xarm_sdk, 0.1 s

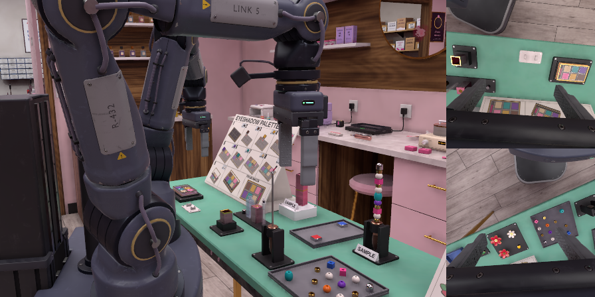R 323 -206 293, 0 0 -100, 0 100 0, 110. L 203 445 202, 0 0 -100, -34 94 0, 110. Base. Camera 134 -828 451, 12 97 -19, 99 -12 -2
right.set_servo_cartesian([322.7, -205.8, 292.6, -180.0, -0.1, -180.0])
right.set_gripper_position(850)
left.set_servo_cartesian([202.7, 444.5, 201.7, -180.0, 0.2, -160.2])
left.set_gripper_position(850)
base.move(0.0, 0.0, 0.0)

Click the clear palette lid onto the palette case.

finish()
